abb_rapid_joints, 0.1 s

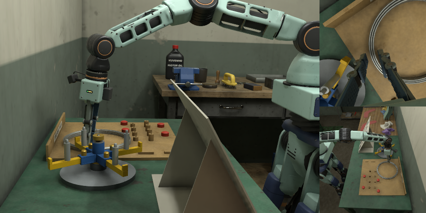R joints 16 73 42 57 -50 59 39, 722 16 908, 13 -3 -99, -25 -97 0, 28. Torso joints 453. Base. Camera 640 1147 1249, -12 -97 -21, -99 11 4
MoveAbsJ [16.2,72.6,42.4,56.5,-50.5,58.9,39.1], vmax, fine, tool0;
g_MoveTo 27.7;
Set_torso [453.2];
Set_base [0.0,0.0,0.0];

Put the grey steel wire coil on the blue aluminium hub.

MoveAbsJ [16.1,72.9,42.3,56.4,-50.5,58.7,39.1], vmax, fine, tool0;
Set_base [-0.1,-0.1,0.0];
